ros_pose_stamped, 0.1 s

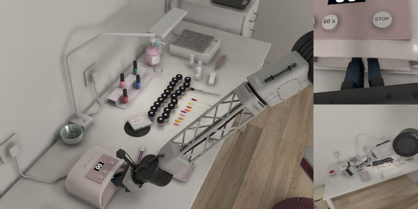R 176 1031 34, 45 64 -62, 82 -58 0, 11. Camera -605 1154 1107, 71 -24 -66, -31 -95 2
pose: {position: {x: 0.1757, y: 1.0313, z: 0.0338}, orientation: {x: -0.798, y: -0.415, z: -0.388, w: 0.201}}
gripper: {position: 0.0105}

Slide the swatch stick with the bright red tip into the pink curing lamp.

pose: {position: {x: 0.1799, y: 1.0407, z: 0.0311}, orientation: {x: -0.798, y: -0.414, z: -0.389, w: 0.201}}
gripper: {position: 0.0000}
